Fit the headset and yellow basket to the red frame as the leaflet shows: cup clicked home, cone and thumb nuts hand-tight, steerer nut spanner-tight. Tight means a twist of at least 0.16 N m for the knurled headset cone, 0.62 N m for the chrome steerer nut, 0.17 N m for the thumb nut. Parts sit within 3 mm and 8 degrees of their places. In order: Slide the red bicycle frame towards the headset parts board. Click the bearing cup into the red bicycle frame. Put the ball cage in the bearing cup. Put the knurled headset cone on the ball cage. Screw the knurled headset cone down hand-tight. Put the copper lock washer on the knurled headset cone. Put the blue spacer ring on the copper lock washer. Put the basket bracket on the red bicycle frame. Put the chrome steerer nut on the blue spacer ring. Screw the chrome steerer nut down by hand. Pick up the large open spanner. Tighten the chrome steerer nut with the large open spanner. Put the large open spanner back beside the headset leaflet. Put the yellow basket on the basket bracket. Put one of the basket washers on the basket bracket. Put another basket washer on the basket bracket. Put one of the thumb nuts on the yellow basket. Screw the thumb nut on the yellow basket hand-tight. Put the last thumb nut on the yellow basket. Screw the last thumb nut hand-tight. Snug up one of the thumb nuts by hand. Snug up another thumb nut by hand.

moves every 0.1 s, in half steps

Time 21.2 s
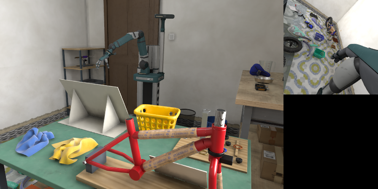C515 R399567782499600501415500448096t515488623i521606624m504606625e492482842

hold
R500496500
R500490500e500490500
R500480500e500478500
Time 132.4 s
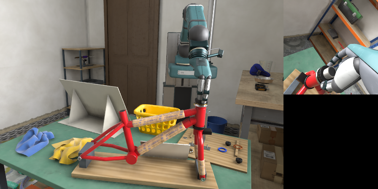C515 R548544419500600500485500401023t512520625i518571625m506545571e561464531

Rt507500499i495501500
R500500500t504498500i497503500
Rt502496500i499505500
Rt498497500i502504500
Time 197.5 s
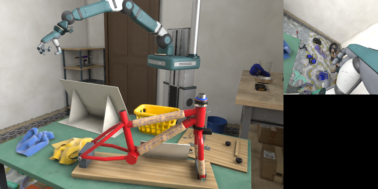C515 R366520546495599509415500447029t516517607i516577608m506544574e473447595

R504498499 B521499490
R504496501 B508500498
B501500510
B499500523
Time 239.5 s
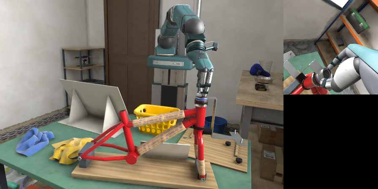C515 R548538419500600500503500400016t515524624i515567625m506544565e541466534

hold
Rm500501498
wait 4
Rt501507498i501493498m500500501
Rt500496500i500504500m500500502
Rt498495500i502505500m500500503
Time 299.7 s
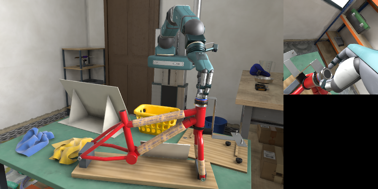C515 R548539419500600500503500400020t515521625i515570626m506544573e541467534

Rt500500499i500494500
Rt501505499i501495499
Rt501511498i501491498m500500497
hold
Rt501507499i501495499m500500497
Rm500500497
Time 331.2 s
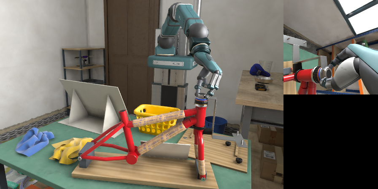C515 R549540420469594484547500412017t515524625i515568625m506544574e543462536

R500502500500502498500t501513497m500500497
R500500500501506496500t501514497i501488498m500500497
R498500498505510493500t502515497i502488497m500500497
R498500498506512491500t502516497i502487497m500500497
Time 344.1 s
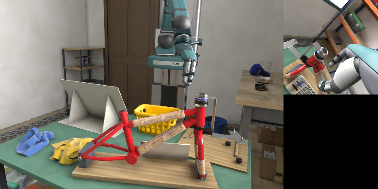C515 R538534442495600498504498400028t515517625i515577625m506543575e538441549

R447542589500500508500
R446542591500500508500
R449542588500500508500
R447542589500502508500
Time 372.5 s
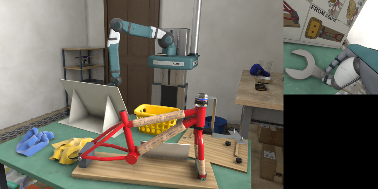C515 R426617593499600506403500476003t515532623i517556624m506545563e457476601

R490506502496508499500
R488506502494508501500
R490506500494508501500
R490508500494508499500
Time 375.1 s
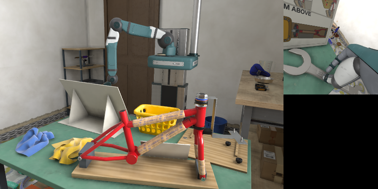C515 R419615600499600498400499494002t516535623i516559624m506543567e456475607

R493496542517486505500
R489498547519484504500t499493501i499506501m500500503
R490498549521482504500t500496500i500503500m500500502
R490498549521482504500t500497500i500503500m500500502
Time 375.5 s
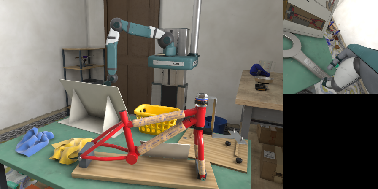C515 R416614610496599513402498482014t515526624i515567625m506543571e456474612

R490498549521484502500m500500502
R489500547519486502500t500498500i500502500m500500502
R492504539517488503500m500500502
R497506525511492502500m500500502
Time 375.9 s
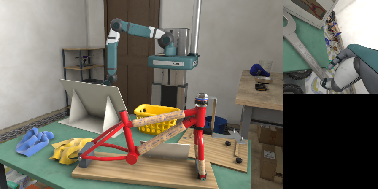C515 R414614619492597524404499472017t515524624i515569625m506543573e456475617

R499506513506496501500
hold
R500500502
hold
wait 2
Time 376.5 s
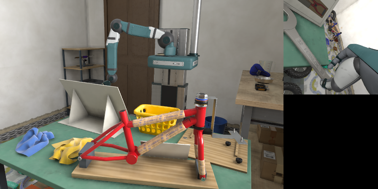C515 R414615620492596526404500471017t515524624i515570625m506543574e456475618

R498504500498504498500
R496508503496506499500
R495510503496508499500
R496512503496508499500
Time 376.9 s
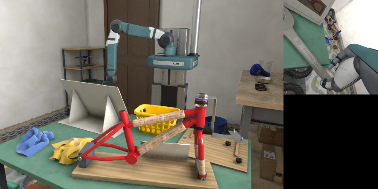C515 R414616621494597523403500475017t515524624i515570625m506543574e456477619

R497516505
R499520504
R499524504500502500500
R499522504
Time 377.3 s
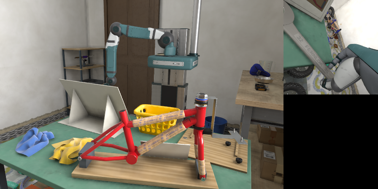C515 R413621622495597522403500477017t515524624i515570625m506543574e455481619

R499522504
R499518504
R501516504
Ri500503500
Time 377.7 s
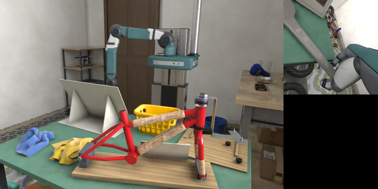C515 R413624623494597522402499478016t515524624i515567625m506543574e454484620

hold
hold
Rt500504501i500498501
hold
Rt500505500i500497500
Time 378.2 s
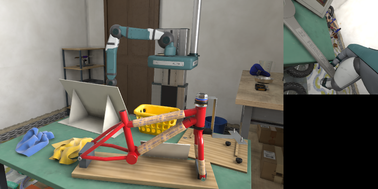C515 R413624623494597522402499478013t515526625i515566626m506543574e454484620

Rt501506500i501494500
Rt501506500i501494500
Rt500505500
Rt500505500i501494500
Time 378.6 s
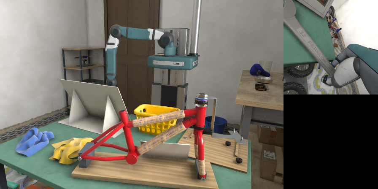C515 R413624623495597523403500478004t515533625i516560626m506543574e454485620

Rt500506500i501495500
Rt500501500i501494500
Rt500502499i500496500
Rt501509497i501491497m500500499
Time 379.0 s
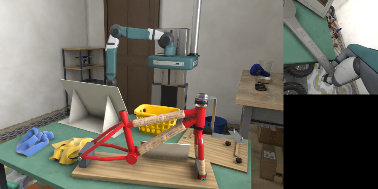C515 R413624623495597523403500478001t515534625i516557627m506543574e454484620

Rt501518494i502484493m500500497
Rt502523491i504479490
Ri504482492m500500497
Ri503484493m500500497
Rt501518493m500500497
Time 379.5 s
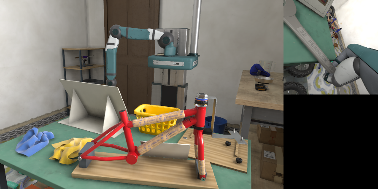C515 R413624623495597523403500478000t516538623i517552624m506543570e454485620

Rm500500497
hold
Rm500500497
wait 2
Rm500500497
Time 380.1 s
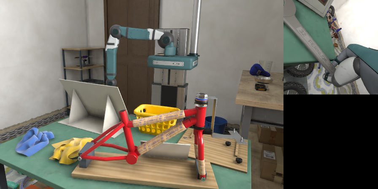C515 R413624623495597523403500478000t516539623i518552624m506543566e454485620

hold
R501496496
Rm500501499
hold
hold
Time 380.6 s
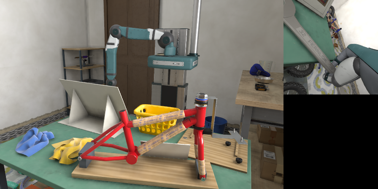C515 R413624623495597523403500478000t516539623i518552624m506544563e454484620

R501478496
R501458496
R501446496
R501444494498500498500
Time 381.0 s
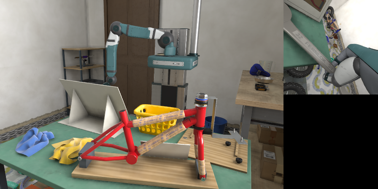C515 R413617622494597523403500477000t516539623i518552624m506544563e455478620

R500444492t502518494m500501500
R502446491
R504446489
R503446487498500500500
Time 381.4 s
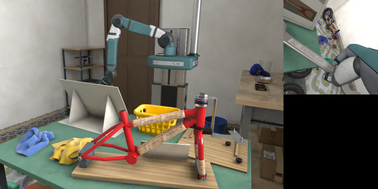C515 R414606620495598522403500477000t515539623i518552624m506545563e459467618

R503448485498500498500
R503448483496500499500
R502450479t504519493
R504456479496500499500
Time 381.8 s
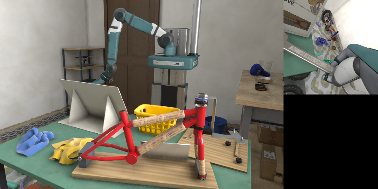C515 R414596618495598520403499477000t515538624i518553624m506546562e463458617

R503474485
hold
hold
hold
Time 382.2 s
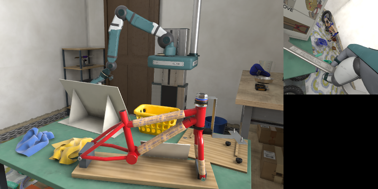C515 R415593617495598520403500477000t517538624i518553624m506546562e464455616

R500496492
hold
R501498487496500499500
hold
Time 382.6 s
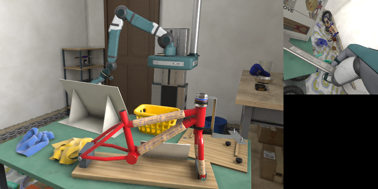C515 R415593616496598519403500478000t517538624i518553624m506546562e464455616

hold
hold
R501476496
R501454496
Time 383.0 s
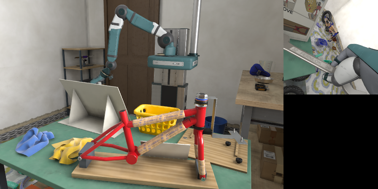C515 R415590616496598519403500478000t517538624i517553624m506546562e465454616

R505434495496502501500
R509424492
R513418485494502499500
R521418473492502500500
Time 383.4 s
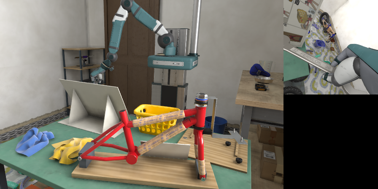C515 R417575615495598517402499479000t517538624i517553624m506546562e474441615

R531418461488504501500
R536418449486504501500
R541420442486502501500
R543422440486502501500
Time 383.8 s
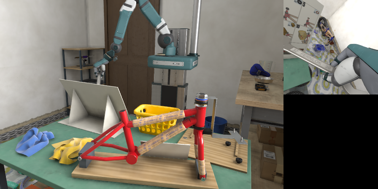C515 R425559606494599510402496482000t517538624i517553624m506546562e488428612

R544426436484500501500
R547430431484500499500
R547436425484496499500
R548444418485494499500
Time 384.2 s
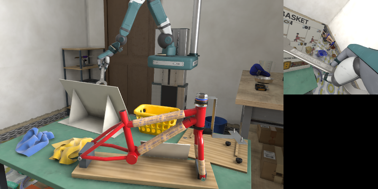C515 R434545592493600500402493481000t517538624i517553625m506546562e505418609

R547452414485490499500
R548460408485488499500
R549468404487484497500
R550476399487482497500
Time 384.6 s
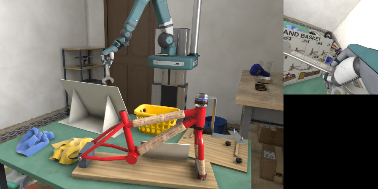C515 R443538575494600493404493473000t517538624i517554625m506546563e517414607

R550482398489480496500
R550488398489480496500
R550490396489480496500t501519492
R550490396489480496500
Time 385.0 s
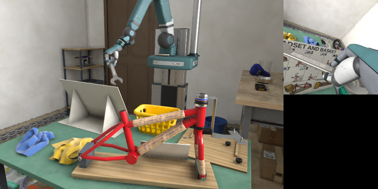C515 R453536556498599487408493460000t517538623i517554625m506546563e521414604

R550490396489480496500
R552490395491480496500
R552492395491480494500
R552492397491480494500
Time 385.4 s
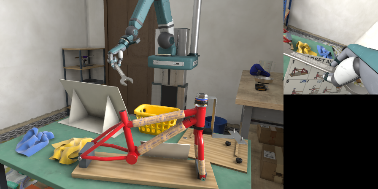C515 R462535537503598483415493448000t517539623i517554625m506546563e522414599

R552490397491482494500t501517494
R554490397491482494500
R554492399491484494500
R554492399491484494500
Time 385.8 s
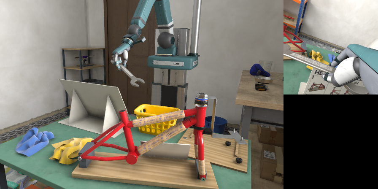C515 R471534517508598479421494439000t517538623i517554625m506546563e521416593

R552492399491486494500
R552494399492486493500
R553498401492488493500
R551500401492488493500
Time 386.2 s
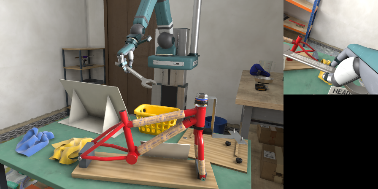C515 R481533498513596477427494432000t517538623i517554625m506546563e521419584

R549502404493488495500
R550504406495488495500
R548508406495490495500
R546510409495490495500
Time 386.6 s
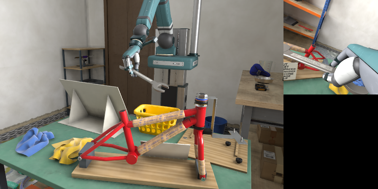C515 R489535479518596477432495427000t517538623i517554625m506546563e521424573

R544510409495490495500
R545512411495490497500
R543512413495492497500
R540510420495492497500
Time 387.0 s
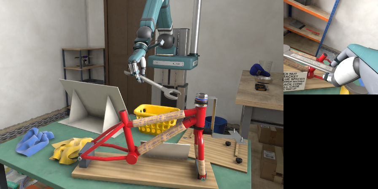C515 R497538461521595477437495422000t517538623i517554625m506546563e521431562

R533508436495494497500
R525506454
R517502474495498497500
hold
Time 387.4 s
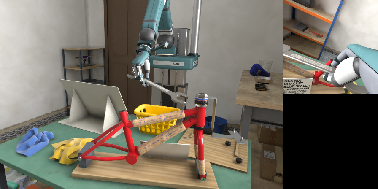C515 R500540453522595476439494421000t517538623i517554625m506546563e522436556

hold
Rt501517494i503481492
R506496499
hold
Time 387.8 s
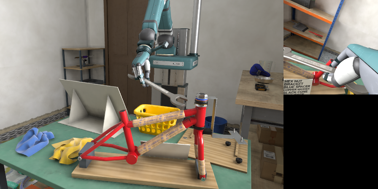C515 R500540453522594476439494421000t517538623i516555625m506546563e522436556

R506496501
R507496505
R509496506
hold
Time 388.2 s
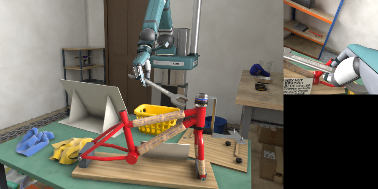C515 R501540454522594476439494421000t516538623i516555625m506546563e522436556

hold
hold
R506496501495500497500
R509496502489502498500
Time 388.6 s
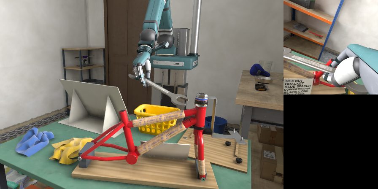C515 R501540454522594474439493421000t516538623i516555625m506546563e522435557

R511498504485502497500
R511498504483502497500
R511498504483502497500
R511498504483502497500t500517494i504480491m500499500
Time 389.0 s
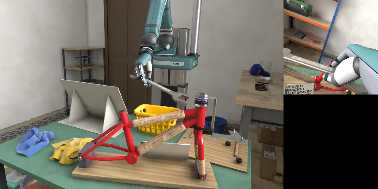C515 R503540455522590463437485424000t516538623i516555625m506546563e523435557

R511500504485502499500
R511500504485500499500
R511500504483502497500
R511500504483502497500
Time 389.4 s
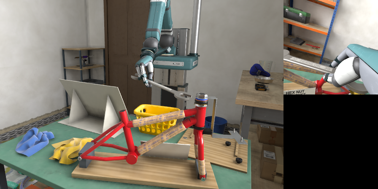C515 R504540455521586454436477427000t515538623i516554625m506546563e523435557

R511498504483502497500
R511498504485500497500
R509500504487500497500
R507500505487500499500
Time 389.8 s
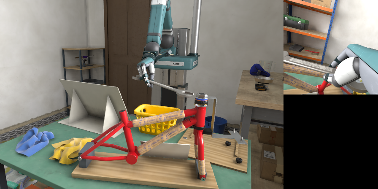C515 R505540455521581446435470430000t514538623i516554625m506546563e523436556

hold
hold
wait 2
Rt504517494
hold
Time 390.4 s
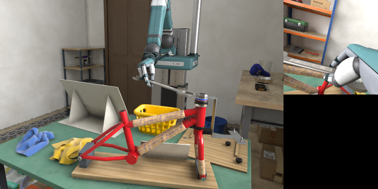C515 R505541456521580444435468431000t514538623i516554625m506546563e523437555

R502496502
hold
hold
R503504495
R504512491
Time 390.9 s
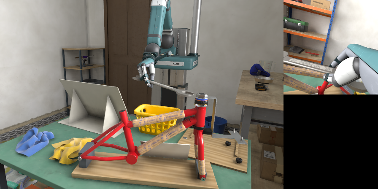C515 R505541455521580444435468431000t514538623i516554625m506546563e523437555

R506514491497500496500
R507508492495500495500
R507502494493502495500
R505498497492502493500
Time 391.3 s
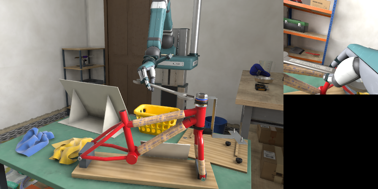C515 R506544453522579442434468432000t514538623i516554625m506546563e523440552

R506498499492502493500
R506498499493502495500
R506498499493500495500
R506498499493502495500
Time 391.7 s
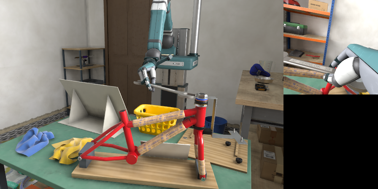C515 R507544453523575439433467434000t514538623i516554625m506546563e523441551

R506498499494502493500
R506498499494502493500
R504496499495500497500
hold
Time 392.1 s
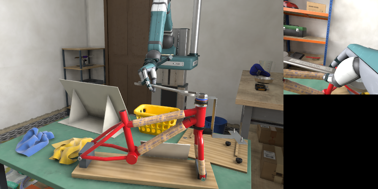C515 R507544452524573436431467436000t514538623i516554625m506546563e523442550

hold
R508500498
R511502494497498496500
R511502492
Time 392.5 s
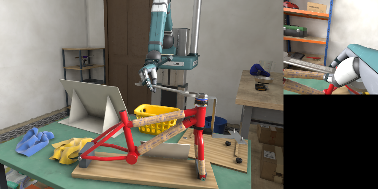C515 R508544451525573436431467436000t514538623i516554625m506546563e523442550

R509502494t505517494
R507496496498498498500
R503492495498498500500
R501488496500498502500
